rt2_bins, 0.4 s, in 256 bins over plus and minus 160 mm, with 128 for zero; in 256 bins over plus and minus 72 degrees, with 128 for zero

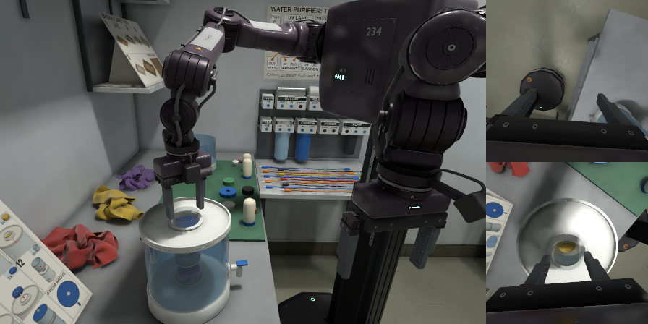R 557 -47 1002, 0 0 -100, -99 -13 0, 61. L 383 300 1047, 0 0 -100, 94 -33 0, 110. Base. Camera 726 469 1322, -48 -80 -36, -86 50 3

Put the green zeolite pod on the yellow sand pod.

0 125 124 133 128 128 128 112 128 128 128 128 128 128 0 128 128 128
